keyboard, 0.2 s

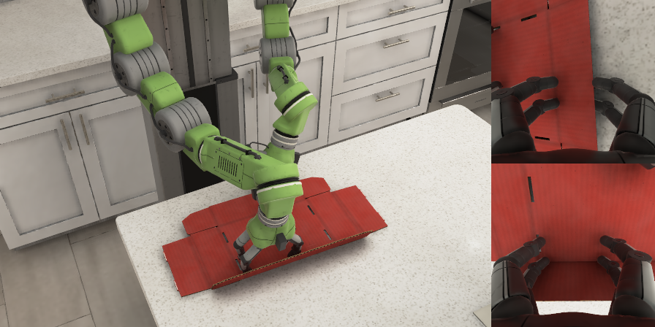R 17 901 773, -8 98 19, 92 0 39, 82, tips 19 -49 146, 18 49 146, -18 49 147, -18 -49 147. L 17 911 946, -29 91 -30, -27 22 94, 45, tips 19 33 131, 18 -28 130, -18 -28 130, -18 29 130. Base. Camera 923, -2 64 77, 100 3 0

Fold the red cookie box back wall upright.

L> a1 f1 s1 i1 e4 l7 x5 index 0 3 -1 ring 0 -1 0
